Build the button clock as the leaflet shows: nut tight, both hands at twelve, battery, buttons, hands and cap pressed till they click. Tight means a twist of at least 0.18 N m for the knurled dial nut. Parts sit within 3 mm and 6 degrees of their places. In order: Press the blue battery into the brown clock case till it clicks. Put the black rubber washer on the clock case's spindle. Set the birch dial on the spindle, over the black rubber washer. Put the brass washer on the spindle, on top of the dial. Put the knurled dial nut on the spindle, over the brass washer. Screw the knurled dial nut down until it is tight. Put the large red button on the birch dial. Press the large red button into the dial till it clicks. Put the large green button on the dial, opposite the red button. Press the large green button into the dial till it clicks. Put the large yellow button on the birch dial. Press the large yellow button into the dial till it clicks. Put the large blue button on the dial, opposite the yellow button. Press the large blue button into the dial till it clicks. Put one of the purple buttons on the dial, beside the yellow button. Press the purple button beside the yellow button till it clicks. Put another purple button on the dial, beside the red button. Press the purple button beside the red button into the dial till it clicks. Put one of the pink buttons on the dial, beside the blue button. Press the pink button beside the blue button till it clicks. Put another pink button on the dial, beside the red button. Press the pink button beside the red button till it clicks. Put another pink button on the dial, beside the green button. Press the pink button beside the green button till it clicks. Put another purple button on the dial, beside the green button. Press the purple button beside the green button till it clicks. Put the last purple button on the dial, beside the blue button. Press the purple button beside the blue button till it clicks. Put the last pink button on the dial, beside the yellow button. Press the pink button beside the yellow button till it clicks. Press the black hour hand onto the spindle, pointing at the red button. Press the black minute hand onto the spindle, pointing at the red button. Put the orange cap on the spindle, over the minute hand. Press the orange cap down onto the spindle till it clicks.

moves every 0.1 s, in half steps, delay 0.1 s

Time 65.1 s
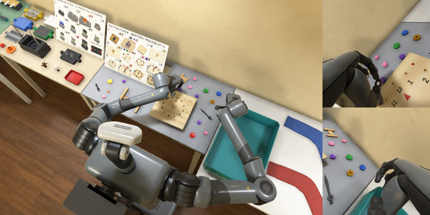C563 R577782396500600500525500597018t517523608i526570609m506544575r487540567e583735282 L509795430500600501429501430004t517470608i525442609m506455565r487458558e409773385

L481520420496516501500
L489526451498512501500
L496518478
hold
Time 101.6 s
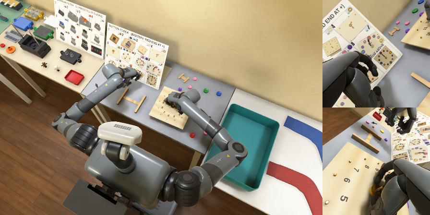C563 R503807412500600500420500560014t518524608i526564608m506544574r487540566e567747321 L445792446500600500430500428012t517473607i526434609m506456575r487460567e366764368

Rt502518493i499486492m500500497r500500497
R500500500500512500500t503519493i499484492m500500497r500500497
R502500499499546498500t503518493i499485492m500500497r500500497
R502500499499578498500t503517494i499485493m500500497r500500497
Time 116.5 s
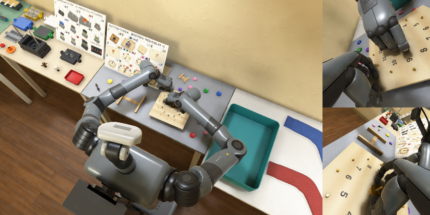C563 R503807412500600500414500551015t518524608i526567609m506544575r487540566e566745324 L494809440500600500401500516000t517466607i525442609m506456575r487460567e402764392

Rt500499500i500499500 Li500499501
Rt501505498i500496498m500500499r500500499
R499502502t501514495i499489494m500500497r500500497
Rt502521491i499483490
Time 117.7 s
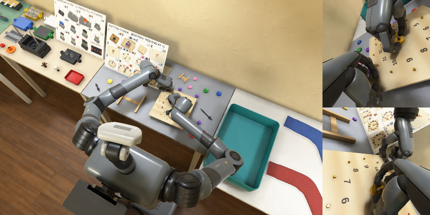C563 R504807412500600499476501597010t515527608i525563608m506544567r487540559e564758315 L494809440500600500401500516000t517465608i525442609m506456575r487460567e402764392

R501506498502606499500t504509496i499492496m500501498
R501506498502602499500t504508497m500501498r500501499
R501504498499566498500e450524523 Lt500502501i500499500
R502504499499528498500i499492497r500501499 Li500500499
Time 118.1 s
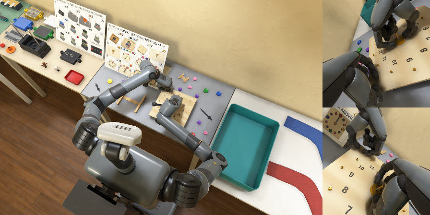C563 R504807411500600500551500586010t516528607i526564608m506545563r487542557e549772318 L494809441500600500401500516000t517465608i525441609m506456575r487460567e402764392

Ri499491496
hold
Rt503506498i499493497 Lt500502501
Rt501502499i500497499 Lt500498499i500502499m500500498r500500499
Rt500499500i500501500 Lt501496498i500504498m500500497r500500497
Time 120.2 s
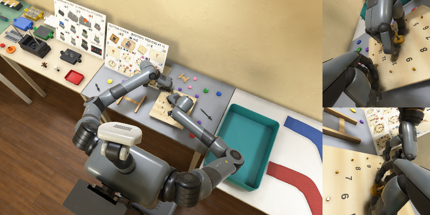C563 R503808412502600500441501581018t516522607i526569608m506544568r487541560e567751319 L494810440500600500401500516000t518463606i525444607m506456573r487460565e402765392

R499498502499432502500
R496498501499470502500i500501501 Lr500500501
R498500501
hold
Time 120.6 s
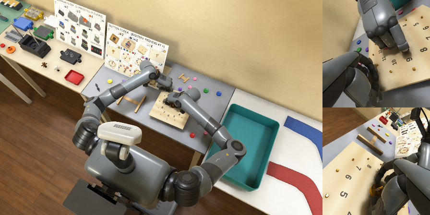C563 R502807412500600500414500551018t516522607i526570609m506544568r487541560e566746324 L494810440500600500401500516000t518463606i525444607m506456573r487460565e402765392

Rt501500501i500499500m500500503r500499503
R501500502500500500500t501506500i500495499m500500507r500499506
Rt501508500
Rt501500500i499495500
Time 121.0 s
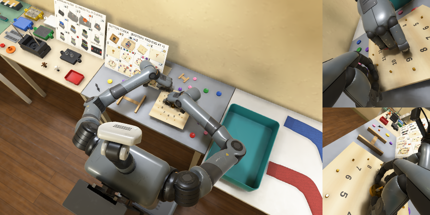C563 R502807412500600500414500551017t517523608i526569609m506544571r487540563e566746324 L494810440500600500401500516000t518463606i525444607m506456573r487460566e402765392

Ri499495500
Rt500498499
Rt500504498i500497498
Rt501513496i499491495m500500497r500500498
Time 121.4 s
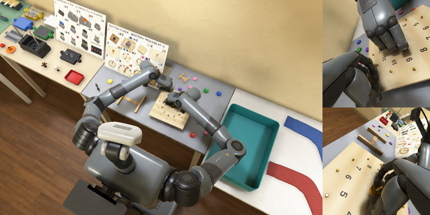C563 R502807412500600500414500551014t517523608i525562609m506544575r487540566e566746324 L494810440500600500401500516000t518464606i525444607m506456573r487460566e402765392

Rt502520493i499486491r500500497
R502500499500524500500t503519492i499484490m500500497
R502502499500560500500t503521492i499482490m500500497r500500497
R502500499500576500500m500500497r500500497
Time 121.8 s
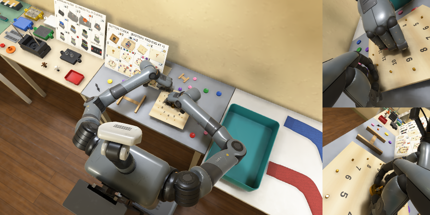C563 R503807412501600500421501562011t516526608i525563608m506544572r487540564e567748320 L494810440500600500401500516000t518464606i525444607m506456573r487460566e402765392

R502500499501550502500t505520491m500500497
Rm500500497r500500497
Rt508518492i499483490m500500497
Rt508517492i499484490m500500497r500501497
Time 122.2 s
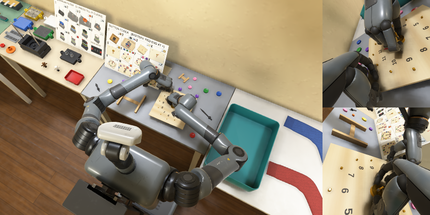C563 R503807412499600500443500582010t513527608i525562609m506544568r487540560e568751317 L494810440500600500401500516000t518464606i525444607m506456573r487460566e402765392

R501502502499512498500t508516493i499484491m500500497
R502504501499548498500i499485491r500501498
R504504499500580500500t507515493m500501498r500501499
R504504501500564500500i499485492r500501499
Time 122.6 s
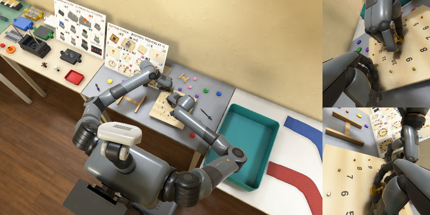C563 R503807412500600500464500593010t514527608i525563609m506544564r487542557e565757315 L494810440500600500401500516000t518464606i525444607m506456573r487460566e402765392

Rr500501499
hold
hold
R504504501498550499500
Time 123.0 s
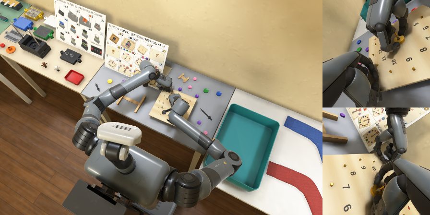C563 R503807412499600501482499598010t512527608i525563609m506545564r486543556e564760314 L494810440500600500401500516000t518464606i525444607m506456573r487460566e402765392

R506504498498592499500t510515494
R504504499499570498500
R506504498499528498500
Rt512514493
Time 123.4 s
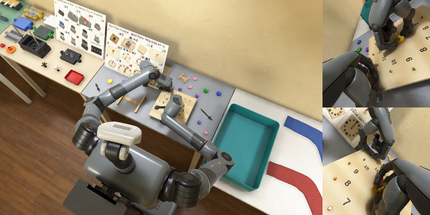C563 R504807412500600501525499597010t511527608i525563609m506545564r486543556e556767316 L494810440500600500401500516000t518464606i525443608m506456573r487460566e402765392

Ri499485491
Rt508511495i499489494
Rt504504499i500496498
R506504500t500499500i500501500
Rt500498500i500501500
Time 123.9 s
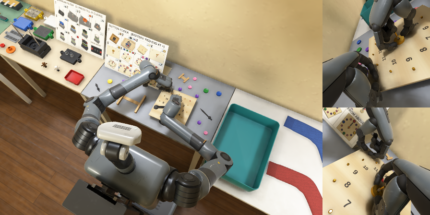C563 R504807412500600501526499597011t511528608i525564610m506545564r486543556e556767316 L494810440500600500401500516000t518464606i525443608m506456573r487460566e402765392

Rt500497500i500502500
Rt500497500i500502500
Rt501494500i501507500m500500502r500499502
Rt504490500i501511499m500499505r500499505
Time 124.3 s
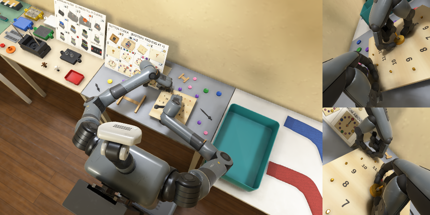C563 R505807412500600500527500596015t511524608i526566610m506545564r486543556e556767316 L494810440500600500401500516000t518464606i525444607m506456573r487460566e402765392

Rt506490500i501511499m500498507r500497506
Rt506495500i501508499m500499507r500498506
R502498499t503500500i500501500m500500506r500499505 L498504501
R507482496i500497500r500500504 L494486502500498500500
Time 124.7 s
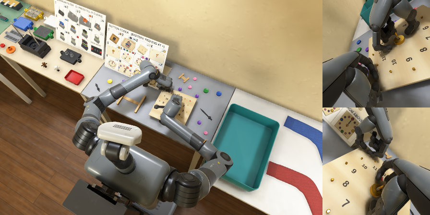C563 R505807411500600500527500596029t517515608i527578608m506543571r487540563e556767316 L494810440500600500401500516000t518464606i525444607m506456573r487460566e402764392

R515466488t500503500m500500503 L484460502500496500500
R541470466500502500500e535486468 L468426502500492500500t500501501i500499501m500500502r500500501
R568486443500506500500m500500501e550486437 L449408503500490500500
R580502427500506500500 L425420507500486500500i500499500
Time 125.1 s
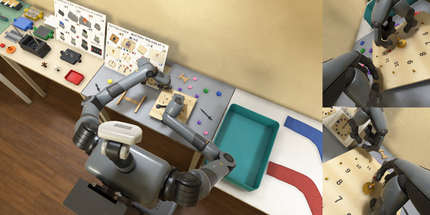C563 R511802407500600500528500596025t517518608i527574609m506543575r487540566e563765308 L488799441500600500401500511000t518465607i525442609m506456574r487460566e395761392

R581512416498506501500 L402440511498484501500
R566518406498506501500 L383468512498484501500
R548520398 L376490514498484501500
R535524398499504498500 L379504513498486501500
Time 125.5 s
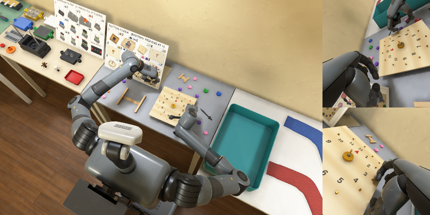C563 R527805388500600500533500595024t517519608i526574609m506543575r487540566e571762285 L467788444500600500400500500000t518466608i525442609m506456575r487460567e377757385

R526526404498506499500e516472405 L391510512501488502500
R517530429498506501500e507476434 L422520510501490502500
R512528458e501488458 L451526509498492501500
R506518482 L477520506498496501500
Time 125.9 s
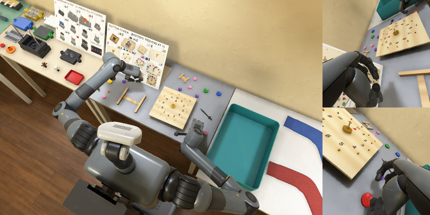C563 R532810370500600501536500593024t517519608i526574609m506543575r487540566e573757269 L446791446500600501400500491000t518466608i525442609m506456575r487460567e367756378

L492508502
hold
hold
hold
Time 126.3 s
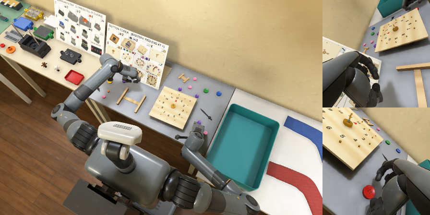C563 R533812369500600500536500593024t517519608i526574609m506543575r487540566e573757268 L444792446500600500401500490000t518466608i525442609m506456575r487460567e367756377

hold
hold
hold
R499514502
R497530505
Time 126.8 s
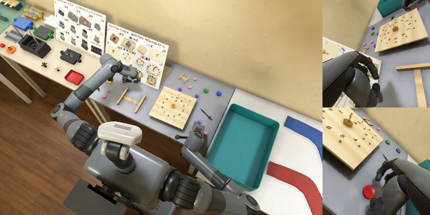C563 R533813369500600500536500593024t517519608i526574609m506543575r487540566e573758268 L444792446500600500401500490000t518466608i525442609m506456575r487460567e367756377

R497536503
R496530501
R500518500
Ri500500501
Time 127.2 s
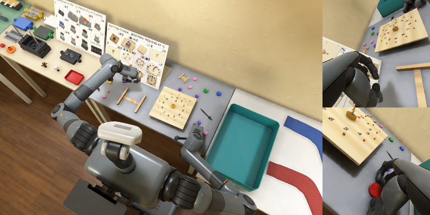C563 R532818370500600500536500593024t517518607i526574608m506543575r487540566e571761268 L444792446500600500401500490000t518466608i525442609m506456575r487460567e367756377

hold
hold
R499504498t500505501i499496501
R499502498
Ri499496500
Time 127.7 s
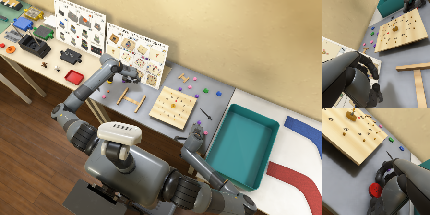C563 R532818369500600500536500593020t517521608i526571609m506543575r487540566e571761268 L444792446500600500401500490000t518466608i525442609m506456575r487460567e367756377

Ri499495500
R500502500t500502500
Ri499496500
Rt501499500i500499500
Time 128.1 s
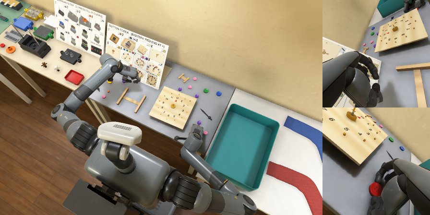C563 R532818369500600500536500593017t517523608i526567609m506543575r487540566e571761268 L444792446500600500401500490000t518466608i525442609m506456575r487460567e367756377

R502500499t501502499i500498499m500500497r500501498
Rt501503499i500497499r500500497
Rt500505499i499496499m500500497
R500500500i500495499m500500497r500500497
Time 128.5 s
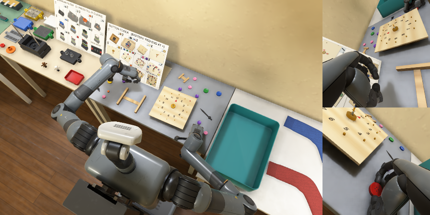C563 R532818369500600500536500593016t517524607i526567609m506544572r487540564e571761268 L444792446500600500401500490000t518466608i525442609m506456575r487460567e367756377

Rt500504499m500500497r500500497
R501496502m500500497
R498480507m500500497r500500497
R496456516
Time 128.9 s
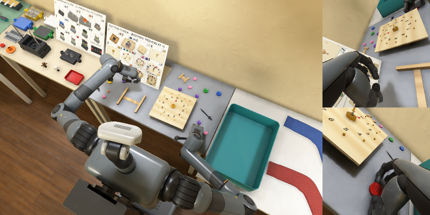C563 R532816370500600500536500593015t517524607i526567609m506544569r487540561e571760269 L444792446500600500401500490000t518466608i525442609m506456575r487460567e367756377

R491430536m500500497r500501497e512490544
R484418556e509496572
R477436585m500500497r500501498e495512599
R470462607e481520617
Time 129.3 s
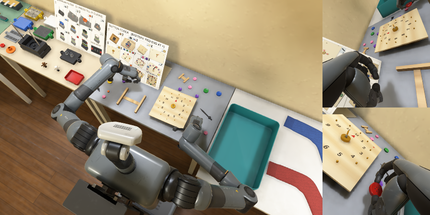C563 R529802382500600500536500593015t517525607i526567609m506544565r487541558e573761283 L445792446500600500401500490000t518466608i525442609m506456575r487460567e367756377

R467482616e468516620
R467494618t501503499m500501499r500501499e460510616
R469498618502502499500e454502609
R469500618e450496602
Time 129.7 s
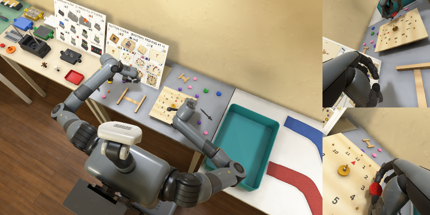C563 R521799407500600499536501593015t517525608i526567609m506544564r486542556e564763309 L444792446500600500401500490000t518466608i525442609m506456575r487460567e367756377

R469506616e446488595
R472512605504500499500
R481518575
R489524544
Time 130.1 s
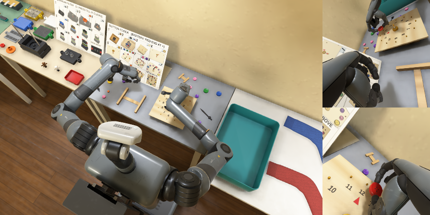C563 R515802429500600499536501593015t517525608i526567609m506545564r486542556e553760327 L444792446500600500401500490000t518466608i525442609m506456575r487460567e367756377

R499518519
hold
R502502499
hold
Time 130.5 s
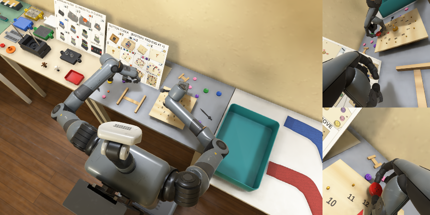C563 R514804431500600500536500593015t517525608i526567609m506545564r486542556e551760328 L444792446500600500401500490000t518466608i525442609m506456575r487460567e367756377

R500502500
R499508498
R497516497
R499518496
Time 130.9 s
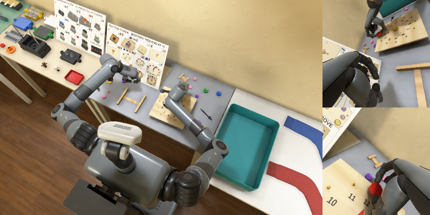C563 R514805431500600500536500593015t517525608i526567609m506545564r486542556e551761328 L444792446500600500401500490000t518466608i525442609m506456575r487460567e367756377

R499516498i499494497
hold
hold
hold
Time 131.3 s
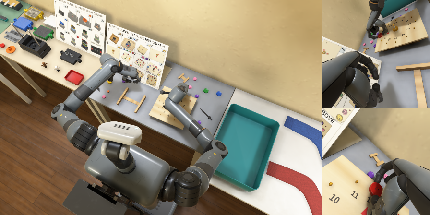C563 R514807431500600500536500593015t517525608i526568609m506545564r486542556e550762327 L444792446500600500401500490000t518466608i525442609m506456575r487460567e367756377

Rt501502499i500497499
Rt500501500i500499500
Rt500499500i500501500
Rt500498500i500501500
Rt500497500i500502499
Rt500496501i500503500
Rt500494500i500506500m500499504r500499504
Rm500499507r500498506
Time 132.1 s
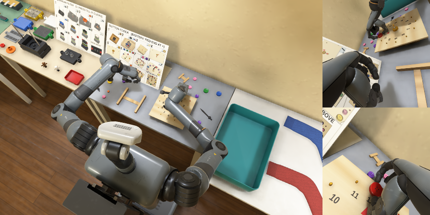C563 R514808431500600500536500593019t516522608i526570608m506545564r486542556e550762327 L444792446500600500401500490000t518466608i525442609m506456575r487460567e367756377

Rt501497499i500503500m500498507r500498508
Rt501500500m500500506
R500494500m500501505r500500504
R500484500
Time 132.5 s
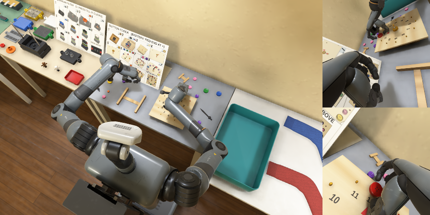C563 R514808431500600500536500593025t517517607i526574609m506543571r487540564e550762327 L444792446500600500401500490000t518466608i525442609m506456575r487460567e367756377

R503480510r500500502
R505488528m500500501
R507496533
R505502528
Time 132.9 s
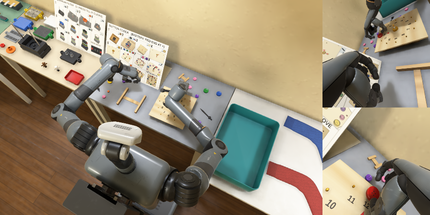C563 R514805435500600500536500593025t517518608i526574609m506544575r487540567e549760331 L444792446500600500401500490000t518466608i525442609m506456575r487460567e367756377

R504508514
R501510504
R500510500
Rt500501500
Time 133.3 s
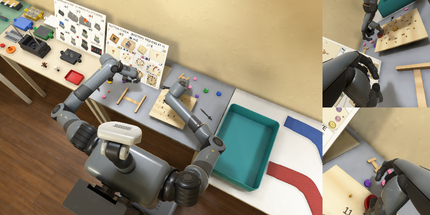C563 R515805437500600500536500593025t517518607i526574609m506544575r487540567e548759332 L444792446500600500401500490000t518466608i525442609m506456575r487460567e367756377

hold
hold
R513488501
R528470503t501500501
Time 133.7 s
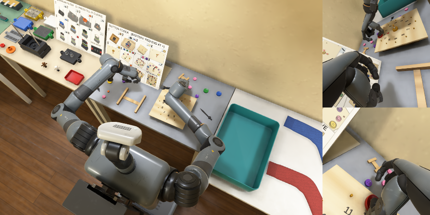C563 R515805437500600500536500593024t517519607i526574609m506544575r487540567e548759332 L444792446500600500401500490000t518466608i525442609m506456575r487460567e367756377

R562474508e530478494
R596494512
R619510512
R623520513
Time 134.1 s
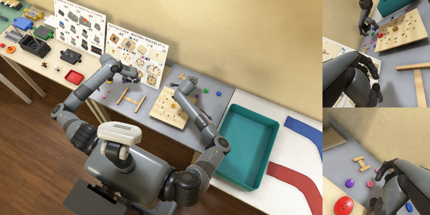C563 R534803440500600500536500593024t518519608i526574609m506544575r487540567e554755330 L444792446500600500401500490000t518466608i525442609m506456575r487460567e367756377

R619528512
R609528513
R579528508
R547526504
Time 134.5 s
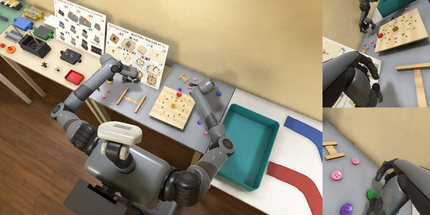C563 R556809443499600500536500593024t518519608i526574609m506544575r487540567e556754329 L445792446500600500401500490000t518466608i525442609m506456575r487460567e367756377

R521518503
hold
hold
hold
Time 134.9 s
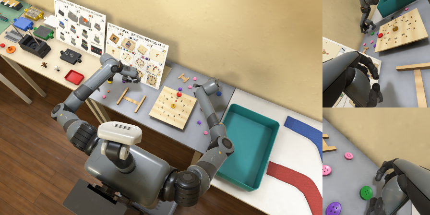C563 R559812443499600500536500593024t518519608i526574609m506544575r487540567e556754329 L444792446500600500401500490000t518466608i525442609m506456575r487460567e367756377

R494516500
R485532500
R488538501
R494530502
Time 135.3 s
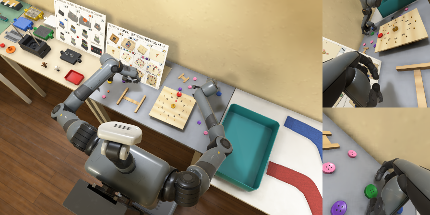C563 R557816443499600500536500593024t518519608i526574609m506544575r487540567e554755330 L444792446500600500401500490000t518466608i525442609m506456575r487460567e367756377

R498518499
hold
R499504498
Rt500499500
Rt500502500i500498500
